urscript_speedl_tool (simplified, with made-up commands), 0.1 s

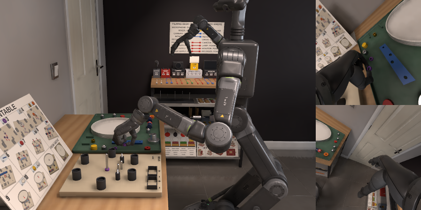R 150 171 1712, 0 100 0, -97 0 24, 96, tips 15 -12 123, 21 106 124, 4 106 125, -13 107 122, -28 104 102. L -140 500 1056, -1 100 0, 100 1 1, 4, tips 18 -33 106, 18 -58 108, 7 -45 66, -10 -42 58, -21 -41 53. Base. Camera 524, 0 28 96, 100 -1 0

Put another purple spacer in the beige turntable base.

right: speedl(in_tool([0.000, 0.000, 0.000, 0.00, 0.00, 0.00]), a=5)
right: rq_move(0)
right: set_thumb([0.000, 0.000, 0.000])
right: set_index([0.000, 0.000, 0.000])
right: set_middle([0.000, 0.000, 0.000])
right: set_ring([0.000, 0.000, 0.000])
right: set_little([0.000, 0.000, 0.000])
left: speedl(in_tool([-0.036, 0.009, -0.111, 0.02, 0.00, -0.14]), a=5)
left: rq_move(255)
left: set_thumb([0.000, 0.000, 0.000])
left: set_index([0.000, 0.000, 0.000])
left: set_middle([0.000, 0.000, 0.000])
left: set_ring([0.001, -0.016, -0.014])
left: set_little([0.000, 0.000, 0.000])
set_base([0.000, 0.000, 0.00])
